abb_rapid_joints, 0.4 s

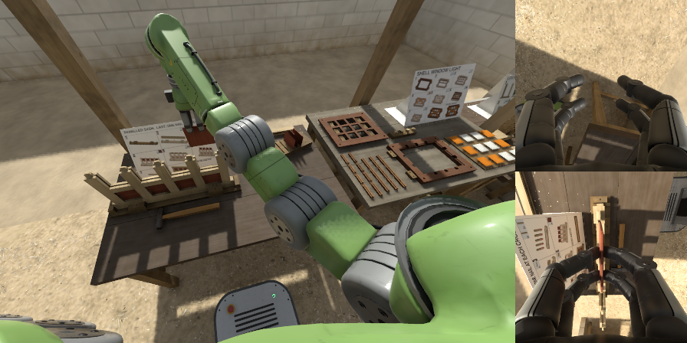R joints -25 70 23 26 104 165 -50, 635 65 1139, 1 0 -100, -100 0 -1, 0, tips 18 -6 146, 18 8 146, -18 7 146, -18 -7 145. L joints 72 42 17 45 140 119 -92, 277 787 904, 5 14 -99, 94 34 10, 42, tips 18 29 146, 18 -30 147, -18 -29 147, -18 29 147. Torso joints 701. Base. Head -14 53. Camera 105 -15 1540, 59 -15 -80, -24 -97 0
T_ROB_R: MoveAbsJ [-25.2,70.4,22.6,25.9,104.2,165.4,-50.3], vmax, fine, tool0;
T_ROB_R: g_MoveTo 0.0;
T_ROB_R: Set_thumb [18.4,-5.8,145.7];
T_ROB_R: Set_index [18.4,7.9,146.2];
T_ROB_R: Set_middle [-18.4,7.3,145.6];
T_ROB_R: Set_ring [-18.4,-6.8,145.3];
T_ROB_L: MoveAbsJ [71.7,42.5,17.4,45.3,140.0,118.8,-91.6], vmax, fine, tool0;
T_ROB_L: g_MoveTo 42.2;
T_ROB_L: Set_thumb [18.4,28.7,146.4];
T_ROB_L: Set_index [18.4,-29.5,147.1];
T_ROB_L: Set_middle [-18.4,-28.9,146.5];
T_ROB_L: Set_ring [-18.4,29.0,146.5];
Set_torso [701.2];
Set_base [0.0,0.0,0.0];
Set_head [-14.1,52.6];

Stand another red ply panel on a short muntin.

T_ROB_R: MoveAbsJ [-25.4,65.1,23.5,28.6,110.7,158.4,-43.6], vmax, fine, tool0;
T_ROB_R: Set_thumb [18.4,25.7,123.3];
T_ROB_R: Set_index [18.4,-37.1,106.3];
T_ROB_R: Set_middle [-18.4,-30.7,118.5];
T_ROB_R: Set_ring [-18.4,29.2,121.3];
T_ROB_L: MoveAbsJ [71.7,42.5,17.1,45.3,140.2,118.4,-91.4], vmax, fine, tool0;
T_ROB_L: g_MoveTo 42.5;
T_ROB_L: Set_thumb [18.4,29.1,146.3];
T_ROB_L: Set_index [18.4,-29.6,147.0];
T_ROB_L: Set_middle [-18.4,-29.7,146.5];
T_ROB_L: Set_ring [-18.4,29.1,146.5];
Set_torso [703.5];
Set_base [-0.1,0.0,0.0];
